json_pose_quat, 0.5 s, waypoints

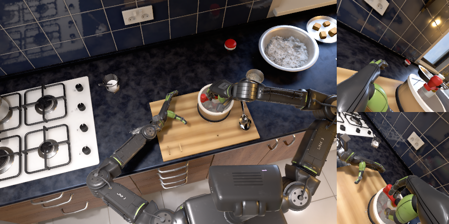R 472 -104 230, 0 0 -100, 91 42 0, 31, tips 15 24 124, 24 70 125, 6 70 125, -10 40 66, -21 39 60. L 555 14 86, -1 -97 -26, -100 1 0, 96, tips 15 36 106, 21 -130 107, 4 -130 108, -13 -131 104, -31 -124 85. Base. Camera -39 186 1263, 44 -7 -89, -25 -97 -4
{"right": {"position": [0.472, -0.104, 0.230], "rotation": [0.000, -0.539, -0.842, -0.002], "gripper": 0.031, "thumb": [0.015, 0.024, 0.124], "index": [0.024, 0.070, 0.125], "middle": [0.006, 0.070, 0.125], "ring": [-0.010, 0.040, 0.066], "little": [-0.021, 0.039, 0.060]}, "left": {"position": [0.555, 0.014, 0.086], "rotation": [0.430, 0.559, -0.564, 0.429], "gripper": 0.096, "thumb": [0.015, 0.036, 0.106], "index": [0.021, -0.130, 0.107], "middle": [0.004, -0.130, 0.108], "ring": [-0.013, -0.131, 0.104], "little": [-0.031, -0.124, 0.085]}, "base": [0.000, 0.000, 0.000]}

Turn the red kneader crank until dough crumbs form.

{"right": {"position": [0.473, -0.104, 0.230], "thumb": [0.015, 0.024, 0.125], "index": [0.024, 0.070, 0.126]}, "left": {"position": [0.551, -0.053, 0.071], "rotation": [0.431, 0.559, -0.564, 0.429], "thumb": [0.015, 0.037, 0.106], "ring": [-0.013, -0.131, 0.105], "little": [-0.031, -0.125, 0.084]}}
